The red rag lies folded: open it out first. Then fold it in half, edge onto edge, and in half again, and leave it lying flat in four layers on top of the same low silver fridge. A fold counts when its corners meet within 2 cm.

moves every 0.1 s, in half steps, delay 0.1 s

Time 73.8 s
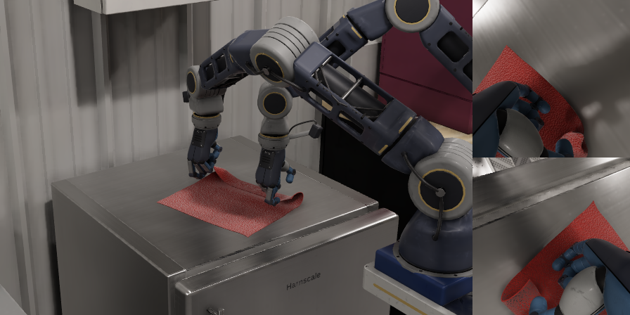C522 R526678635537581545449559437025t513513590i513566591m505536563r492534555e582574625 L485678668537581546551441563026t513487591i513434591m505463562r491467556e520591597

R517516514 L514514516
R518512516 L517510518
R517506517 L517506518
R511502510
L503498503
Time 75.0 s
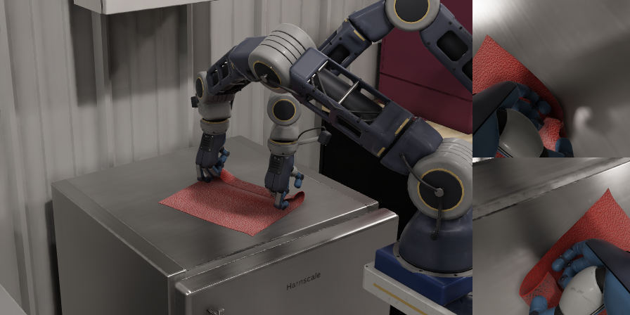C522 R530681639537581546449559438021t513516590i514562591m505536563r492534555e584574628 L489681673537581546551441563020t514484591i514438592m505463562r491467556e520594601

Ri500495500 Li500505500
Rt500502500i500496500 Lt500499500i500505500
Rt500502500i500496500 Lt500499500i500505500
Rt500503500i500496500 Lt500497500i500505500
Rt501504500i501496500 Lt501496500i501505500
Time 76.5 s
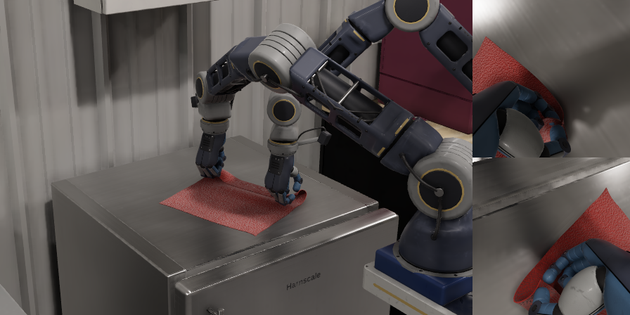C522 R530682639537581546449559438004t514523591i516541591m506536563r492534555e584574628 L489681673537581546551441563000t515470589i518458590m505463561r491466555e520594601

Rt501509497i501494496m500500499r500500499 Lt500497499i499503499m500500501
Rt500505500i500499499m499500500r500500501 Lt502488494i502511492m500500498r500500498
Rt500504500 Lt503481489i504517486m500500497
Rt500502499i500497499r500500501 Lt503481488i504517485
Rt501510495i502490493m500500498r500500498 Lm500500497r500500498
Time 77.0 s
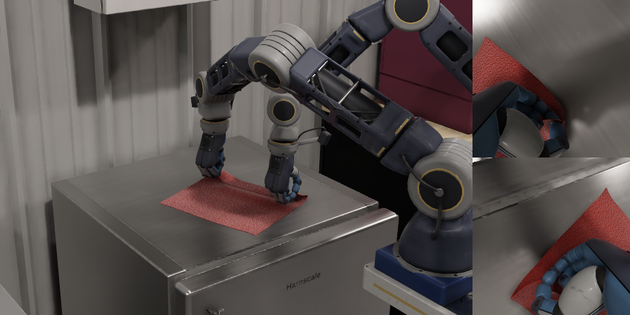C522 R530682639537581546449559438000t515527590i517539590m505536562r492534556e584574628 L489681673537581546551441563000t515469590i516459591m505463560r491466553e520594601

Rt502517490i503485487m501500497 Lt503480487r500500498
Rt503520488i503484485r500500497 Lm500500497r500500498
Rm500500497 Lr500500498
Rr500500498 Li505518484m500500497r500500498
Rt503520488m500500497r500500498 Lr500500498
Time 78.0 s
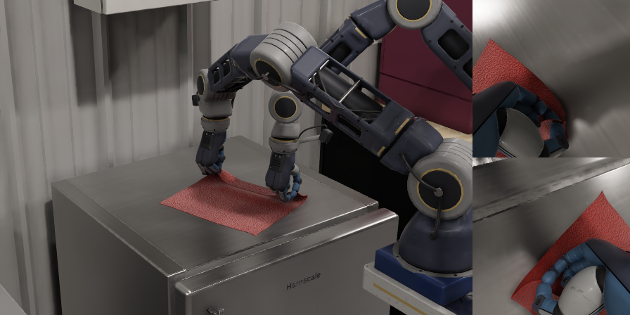C522 R531678639533585540446552434000t515528591i517538590m505537555r492534549e588572632 L488678673533585541554448566000t515469590i516459591m505462553r491465548e523592603

R513458499474500521500 L503460505475500523500t503480486r500499499
R513464499474500521500r500501499 L503464505478500524500
R512468501474500521500r500501499 L505468506479498525500
R513472500474500521500 L506472508480498527500
R513476500474500521500r500501499e550502550 L506476508480498529500
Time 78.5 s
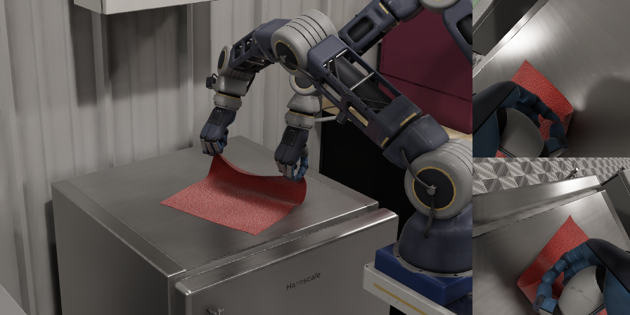C522 R533669638514597518438523425000t514528590i517539591m505538553r492536547e603567644 L488669675511597521562477575000t515468590i516459592m505462553r491464547e533589614

R513484505474500521500e545512554 L506482508480498529500
R514492507474500521500 L507490510482498528500t503480487
R516500510474500521500 L510500511482496528500
R516510515473500519500 L512508512480494529500
R517516517473500519500i504483483 L515516513480494529500i505519482
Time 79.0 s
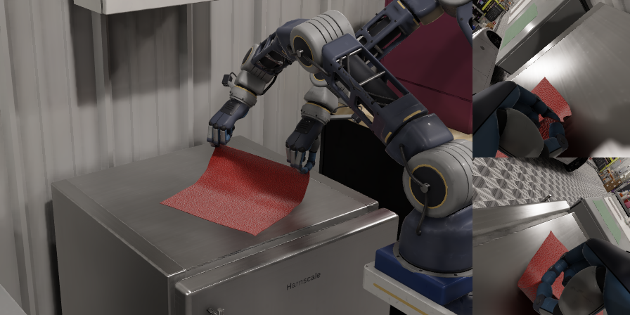C522 R536668640495600494437492423000t514529590i517539591m505538553r492536547e616574662 L489668677484599503562508578000t515468590i516459592m505462553r491464547e542593625

R516518515474500521500 L515518513482496528500
R516518515476500520500 L515518513482496528500
R515520517476500520500 L513520514482494528500
R515524517474500521500 L514524516481494526500
R517530518475500523500 L517530517478492524500
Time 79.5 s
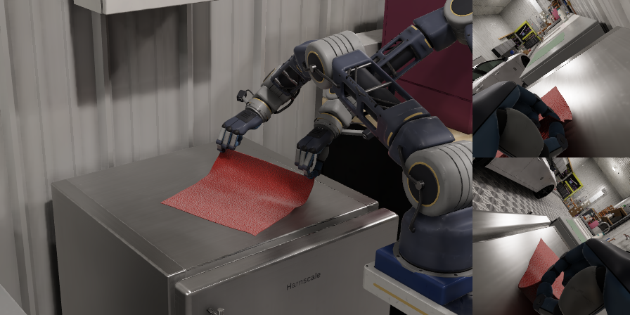C522 R539674644476593471441462428000t514529590i517539591m505538553r492536547e630595680 L492674681459590485552537577000t515468590i516459593m505462553r491464547e551607637

R518534520475500523500 L517534518475492523500
R517538518473500522500 L516538519474492521500
R515530513481500516500 L515528513483494515500
L508512503492498506500
R502500499498500501500
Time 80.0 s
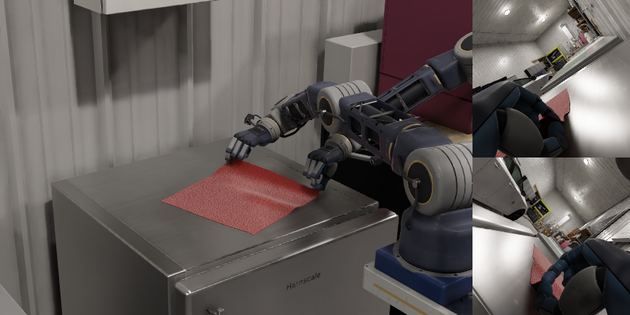C522 R542681648462581455449441437000t514529590i517539591m505538553r492536547e640616689 L495681685448579467540557572000t515467590i516459593m505462553r491464547e557632645

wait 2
L501498497
Rt503519488i504483483 Li505519482
Rt502515491i503488488m500500501r500499501 Lt502486491i503514487m500500501r500500501
Rt501504497i500503497m500500502r500499504 Lt500498498i500499496m500500502r500501504
Rt500493502i498517501m500498506r500497506 Lt499510501i498485499m500502506r500503506
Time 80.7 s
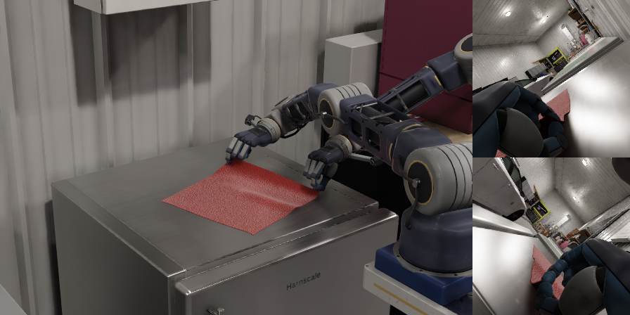C522 R542682648462581454449441438000t514530589i516540591m505538554r492535548e640616689 L495682685448579467540557571000t515467589i516457592m505462554r491464548e557633645

Rt500490501i498519500m500499507r500498506 Lt499514503i498483499m500501507r500502506
Rt500490502i498516501r500500505 Lt499514503i498486500r500501505
Rt500495500i499506500m500501504r500500503 Lt500506500i499494500m500500504
Li500499500
Rt499495500i499503500m500500501 Lt500504499i500497500
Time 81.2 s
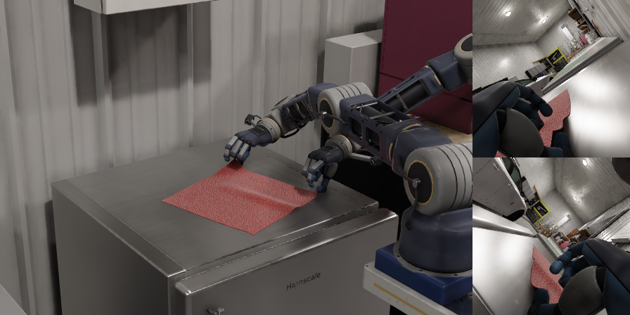C522 R542681648462581454449441438014t514521590i514559591m505537562r492533555e640616689 L495681685448579467540557572015t514480590i514440591m505464562r491466555e557632645

R503492503510500493500t498490500i499507500 L503492501507502490500t499509500i499494500
R505484506519500484500t498489500i499506500 L505484506514506478500t499510500
R504482505524500480500t499494500 L505480506519506474500t499506500
R503482503525500477500t500499500 L503480503521506475500t500501500
R502482499527500477500t501501500 L502482499522506476500t501499500
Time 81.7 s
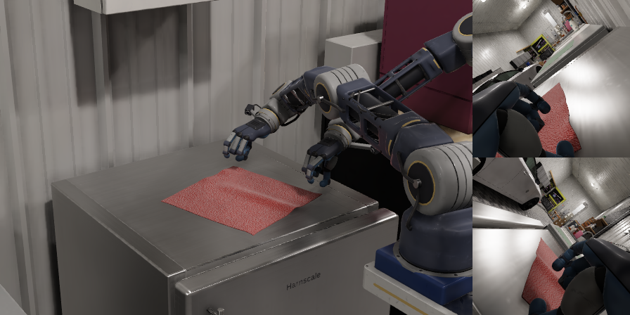C522 R544679650475592469442460429027t513511590i513566591m505537562r492533556e634599683 L497679687462590480552539576027t513489590i513435591m505464562r491466555e553618642

R500484496527500478500t501502500 L500484496526506479500t501498500
R498490496518500487500 L500488496517504485500t500499500
R499494498506500495500t500501500
L502498499502500499500
R502498499
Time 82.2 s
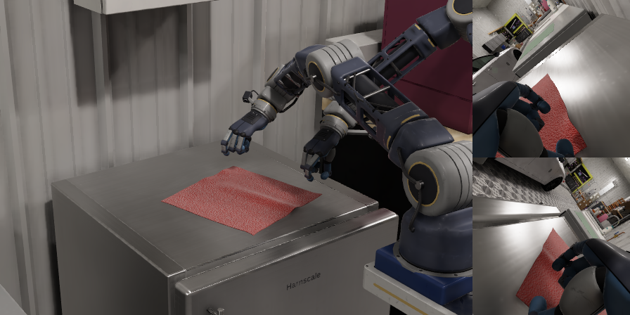C522 R544677650485597481438476425025t513513590i513566591m505537562r492533556e628588676 L497677687471596492558524578026t513487590i513435591m505464562r491466555e550608637

hold
R501500497t500503500i500496500 Lt500497500i500503500
R498506496504500498500t501504500i501495500 L501506497502502495500t500495500i500505500
R494514496508500494500i501495500 L501514497506504489500i501505500
R491518495509502491500t500502500i500496500 L501518497508504485500i501505500
R491520495510502493500t500502500i500497500 L501518497508504485500
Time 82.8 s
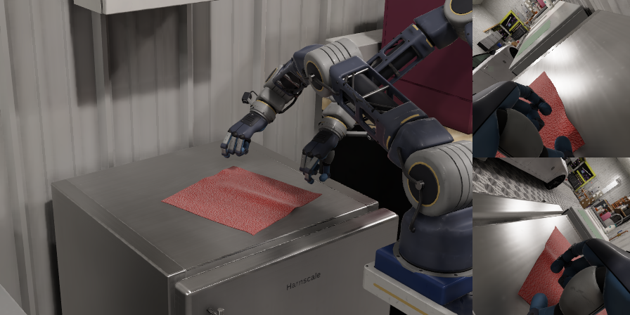C522 R543679650488598485438481424019t514517590i514561592m505537562r492533556e624587675 L497679687477597496561518577019t513483590i514440591m505464562r491466555e547607635

R493518494512502492500t500502500 L502518499508504485500t501498500
R494518496512502492500t500499500i500498500 L501518497507504486500t501497500
R495512498506500495500t500505499i501494498m500500499r500501499 L501512497505502491500t500498499i500504499m500500499r500500499
Rt500501500i500499500m499500500r500501500 L501504497503500497500t499500500i499500500m500499500r501500500
R501498497t500502500i500502500m500500501 Lt500499500i500499500
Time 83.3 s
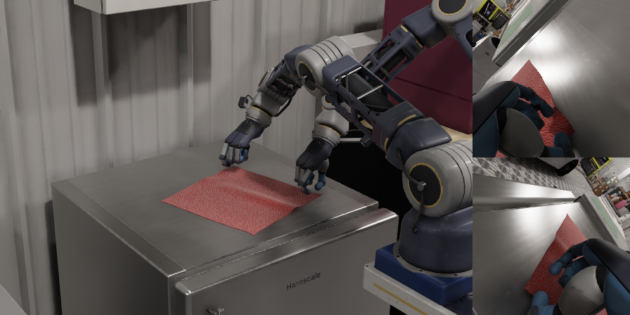C522 R541684650494600493436490424013t514520590i515555591m505537562r492534555e619586672 L498684687488599502564506576013t514480590i514444591m505464562r491466555e544606633

Rm500500501
Lt501500500r499500500
R501506497504502498500r500499500 L500506500r499500500
R499516498508502494500 L500514500502502499500
R499512498 L502512499
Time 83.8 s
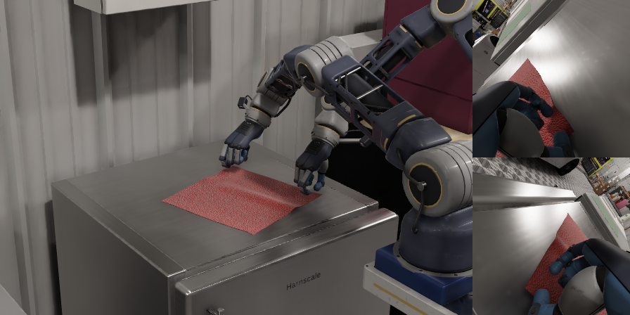C522 R541685650495600494435493424014t514521590i514558591m505537563r492534555e617585671 L498685687488599502564506576014t514480590i514442591m505463562r491467555e544607633

L501502497502500499500
R503500501
R502500499
L502498499
Rt501499501
R502502499 L502500499
Rt501498501
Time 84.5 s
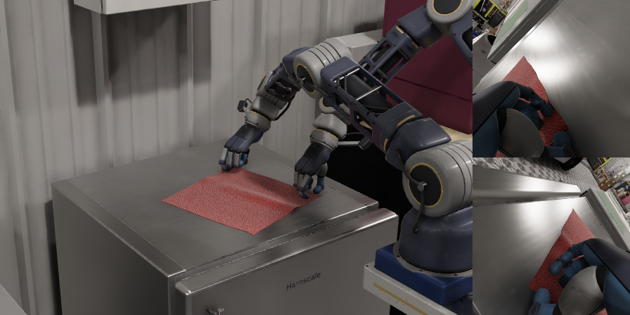C522 R541686650497600496435495424013t514521590i514558591m505537563r492533555e616585671 L498686687489599503565505576015t515480590i514442591m505463562r491467555e543607633

L501500497
L501502497
Rt500498502
Lt499500501
Rt500497502
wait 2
Rt500503501i500496500 Lt500495501i500504501
Lt500495500
Rt500503500i500496500 L501500497i500505500
Rt501502500i501495500 Li500505500
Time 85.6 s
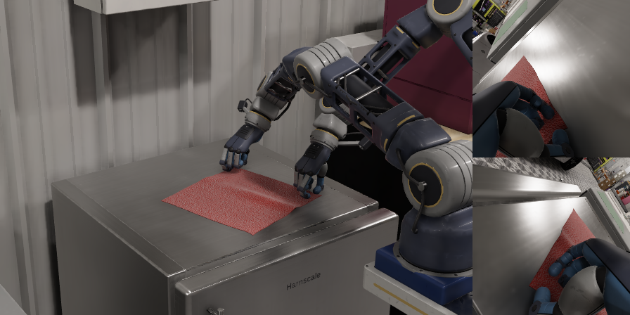C522 R541686650497600496435495424009t514524590i515555591m505537563r492533555e616585671 L498686687489599503565505576010t514476591i514445592m505463562r491467555e543607633

Lt500498500
Ri500495501 Li501505500
Rt500497500i500495500 L501502497t500502500i501505500
Rt500499501i500499500 Li501505500
Rt500507498i501494497m500500499r500500499 Li500505500
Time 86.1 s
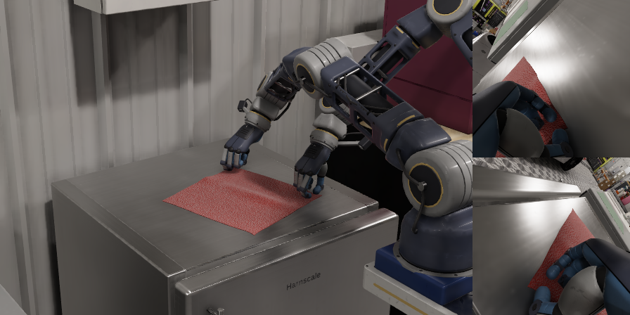C522 R541686650497600496435495424008t514523590i515550592m505537563r492533555e616585671 L498686687489599503564505576008t514477591i516451592m505463562r491467555e543607633

Rt502516494i503488492m500500497r500500498 L502502499i500505500
Rt503521490i504483488r500500497 Lt501493498i501506497m500501499
R501500497i503487492m500500497 Lt502485494i503512492m500500497r500500498
Rt502513494m500500497r500500498 Lt503478489i504516487m500500497
Rt499496503i499503504m500500502r500500502 Lt502484492i503512492m500500497r500500497
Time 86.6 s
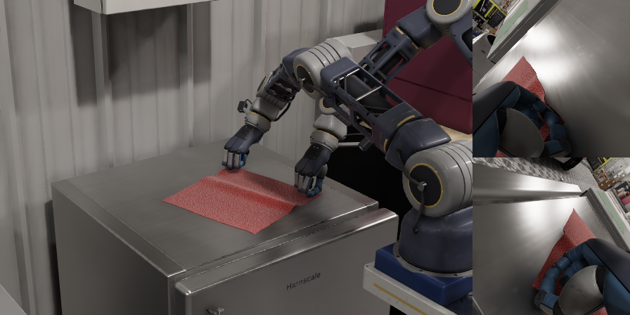C522 R541687650497600496435495424000t515534588i516543588m505537558r492533552e616586671 L498687687489599503565505576000t516469588i517460588m506463560r491466554e543608633

Rt499500503i499499503m500500504r500500503 Lt501486494i502512493m500500497
Rt499502502i500499502 Lt502486493i503513492r500500498
Ri500498501 Lt502484491i503514490m500500497r500500498
Rt500504501i501496500 Lt502483490i503515488r500500498
Lm500500498r500500498
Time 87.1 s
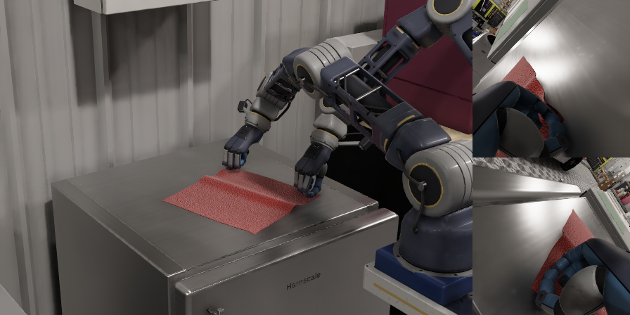C522 R541686650497600496435495424000t514534591i516542591m505536562r492533555e616585671 L498687687489599503565505576000t515468589i517460590m506463556r491466551e543607633

R502498499t500504500 L501494497t502481488i504516486m500500498r500499498
R502490499t500505499 L501484497m500500498r500499498
R502484499t501506499 L502480499t503481487i504517485m500499498
Rt501505497i500495497 L502488499r500499499
Rt501503497i500496496 Lt503481487r500499499
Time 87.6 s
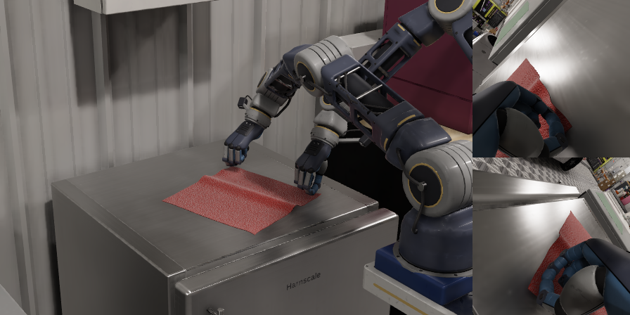C522 R541684650497600496435495424000t514535592i517543593m505537562r492533555e617584670 L498684687489599503565505576000t515467590i517460591m506462553r491465548e544606633

Rt500494500i499506499 Lr500499499
Rt500482500i498518500 Lt502483489i503513489
Rt499478500i497521500 Lt502484490m500500501
Ri497518499 Lt501487492i502510492m500500499r500499499
Rt499491499 Lt501491494i502506494m500500498r500499498
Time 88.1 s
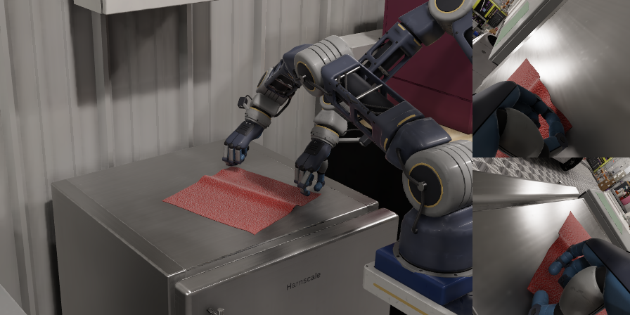C522 R541684650497600496435495424023t513515592i513563592m505537562r492533555e617584670 L498684687489599503565505576000t515467590i517460591m506462553r491464547e544606633

Lt500495497i501503497
Lt499500499i500499500m500499498r500499498
Li500499500m500500501r500500501
Rt501500499 Lt500500499i499499500m500501503r500501503
Lm500501505r500501504
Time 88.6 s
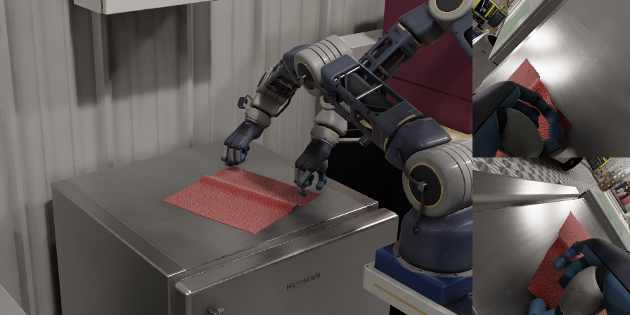C522 R541684650497600496435495424028t513511591i513568591m505537562r492533555e617584670 L498684687489599503565505576000t514468589i517458591m506462552r491464546e544606633

Lt501497498i501503498m500501504r500501504
Lt502490494i502510493
R499498498t500501500i500499500 L500498496t501491495i501508494m500500502
R495498498500498500500t500505500i501494499m500500499r500500499 L497498493500498500500t500502500i499496499m500500503r500501502
R492498497t500502500i500498500m500500501r500500501 L496496491t500514502i498481502m500500505r500501504
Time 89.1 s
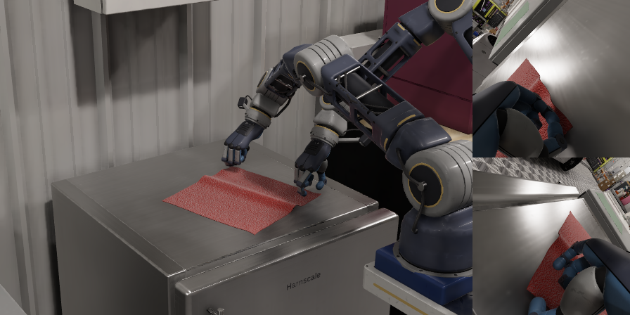C522 R541684650497600496436495424026t513513590i513566591m505537562r492533555e616584670 L497684686489599503564505577000t514467588i517458589m506463557r491465551e543606632

R492496497500498500500t500507499i501494499m500500499r500501499 L495496489500498500500t499520502i497476502r500501504
R494496496t500499500i500502501m500500501r500500501 L496496491t499517502i497480501m499500503r500501503
R497498497 Lt499510501i498491500
L501498497t500504500m500500501r500500501
Rt500498500
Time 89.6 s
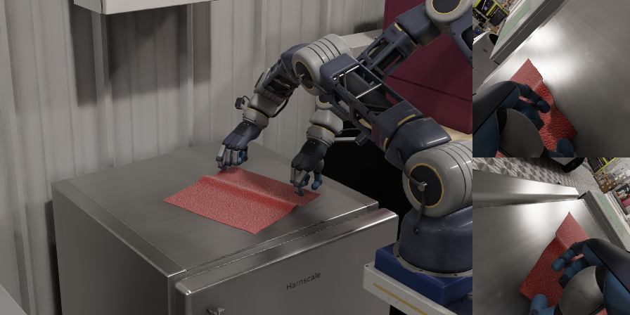C522 R539684650497600496436495423025t513514590i513566592m505537563r492533556e615584670 L496684685489599503563505577027t513488591i513433592m505463562r491466555e543605632

Lt500500499
R502504499 L501502497
R505512502498498501500 L501512497502498499500t500499500i500501500
R505514502 L502516499
R503508501
R502502499501500502500 Lt501500500
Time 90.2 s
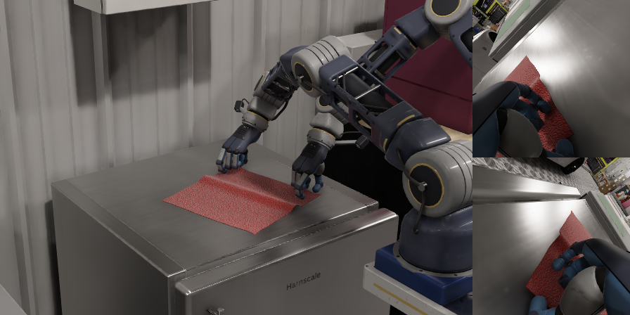C522 R540686650496600495437494423025t513513590i513566592m505537563r492533556e615586671 L496686685489599504563504578026t513487590i513434592m505463562r491466555e542606632

Rt501499501 L501500497
hold
Lt499500500
Rt500499501
Rt499499501 L501502497
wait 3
Li500500499
hold
hold
Rt500504501i500495500 Lt500496500i500505500
Rt500504500 L501502497
Ri500495500
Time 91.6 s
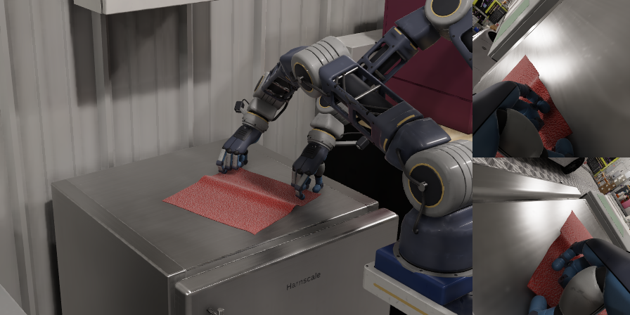C522 R540686650496600495437494423023t513515590i513563592m505537563r492533556e615586671 L497686685489599504563504578023t513485590i514437591m505463562r491466555e542606632

Ri501495500 L501502497i500504501
Rt501502500i501495500 Li500504501
Rt501502501i501495500 Lt501498500i501505500
R501502497t501504501i501495500 Lt501496500i501505500
Rt500504500i500495500 Lt501495500i501505500
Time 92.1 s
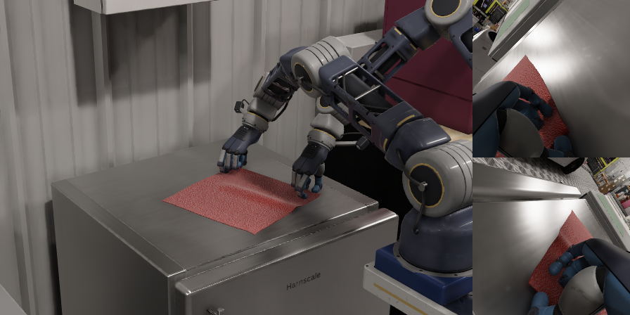C522 R540686650496600495437494423016t514518590i515556592m505537563r492533556e615586671 L496686685489599504563504578017t514483590i514443591m505463562r491466555e542606632

Rt500505500i500495500 Li500504501
R501502497i500495500 Lt500496501i500504501
Rt501505500i501495500 L502504499t500496500i500504500
Rt501505500i501495500 L502504499t500496500i500505500
Rt501500500i500495500 L501502497t500496500i500505500
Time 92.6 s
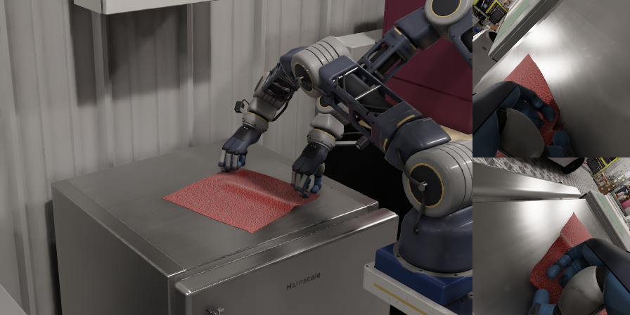C522 R540686650496600495437494423009t514522591i515550592m505537563r492533556e615587671 L497687685489599504563504578008t514477590i515449591m505463562r491466555e542606632

Rt500499500i500495500 Lt500496501i500504501
Rt501504499i501497499m500500499 Li500504501
R502502499t501513495i502491494m500500498r500500498 Lt500496500i500504500
Rt502520491i503485489m500500497 Lt500496500i501504500
Rt503520490i504484489m500500497r500500497 Lt500496500i501504500
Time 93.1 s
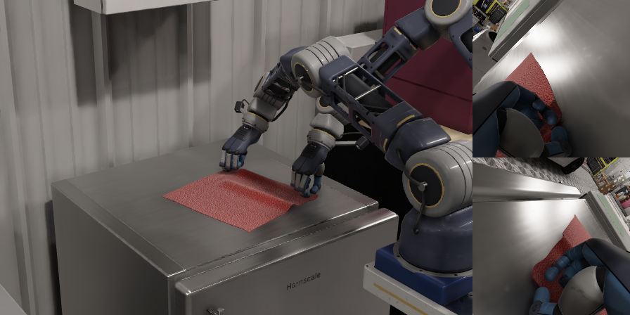C522 R540687650496600495437494423000t515529588i517542588m505537561r492533555e615587672 L496686685489599504563504578000t515472591i516456591m505463562r491466555e542606632

Rt502514493i502488492m500500497 Lt500496500i501504500
R501500497t502515492i503487491m500500497r500500498 Lt500496500i500504499
Rt502516491i503485490r500500498 Lt500495500i499500500
R502498499t503517490i504484489m500500497r500500498 L501498497t500497498i500503498
Rt503518489i504484487r500500498 Lm500500498r500500498
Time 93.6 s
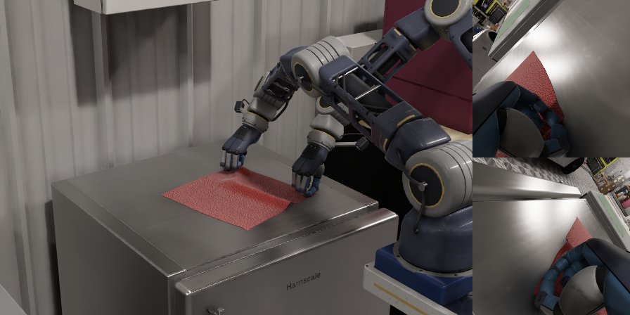C522 R540687650496600495437494423000t515533589i517540590m505537557r492534551e615587672 L497686685489599504563504578000t515469591i516457592m505463562r491466555e542606632

Rt503519488i504483486m500500498r500500498 Lm500500497
Rm500500498r500501498 Lr500500497
Rt503519487i504483485r500501498 Lm500500497
Rm500501498 Lt501489494i502510493r500499498
R501492497t503520487r500501499 Lt503482489i504516488m500500498r500499498
R501480497 Lt503479486i504518485m500500497r500500498
